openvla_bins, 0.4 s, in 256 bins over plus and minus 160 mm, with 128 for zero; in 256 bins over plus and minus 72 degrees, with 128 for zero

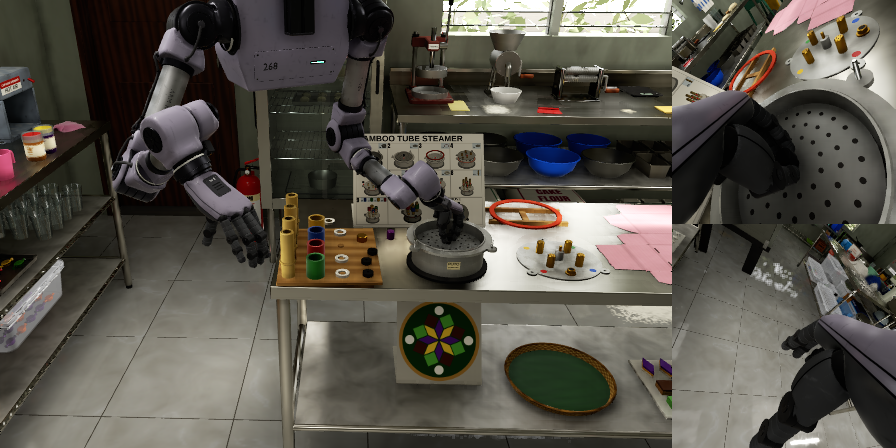R -178 40 1024, 0 90 43, 89 19 -41, 96, tips 15 -12 123, 26 105 124, 5 106 125, -16 106 122, -40 102 103. L 310 36 1617, 2 90 43, -78 28 -56, 14, tips 15 -32 124, 22 -62 126, 5 -60 124, -12 -43 56, -28 -40 51. Base. Camera 806, 0 -90 -43

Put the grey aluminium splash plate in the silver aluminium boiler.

128 128 128 128 128 128 255 128 128 128 128 128 128 128 128 128 128 128 128 128 128 128 128 135 131 128 128 128 1 128 128 128 128 128 128 128 128 128 128 128 128 128 128 128 128 128 128
